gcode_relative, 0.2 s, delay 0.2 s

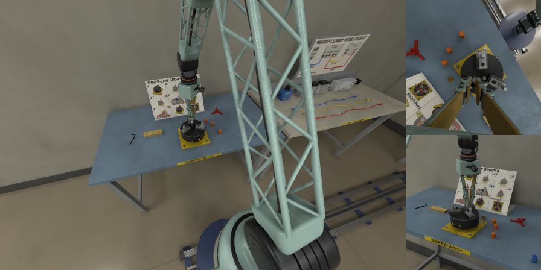R 744 81 162, 0 0 -100, -76 65 0, 12. Camera 56 190 745, 65 -17 -74, -26 -97 0

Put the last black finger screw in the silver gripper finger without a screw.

G91 G1 X0.3 Y0.0 Z-4.5 A0.0 B0.0 C0.0 S0.2
